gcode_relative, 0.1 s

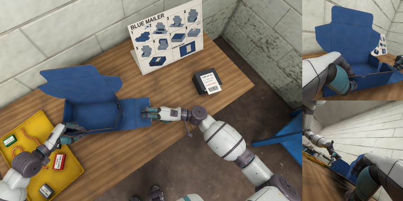R 508 -241 55, 41 71 -57, 29 49 82, 56, tips 21 20 153, 30 96 154, 6 96 155. L 566 91 78, -14 -70 -70, -95 29 -10, 0, tips 22 -47 152, 30 -64 155, 5 -64 154. Base. Camera 286 -161 978, 30 -13 -94, -41 -91 0

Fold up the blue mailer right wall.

T1 G91 G1 X1.4 Y6.5 Z0.0 A0.0 B0.0 C0.0 S55.8
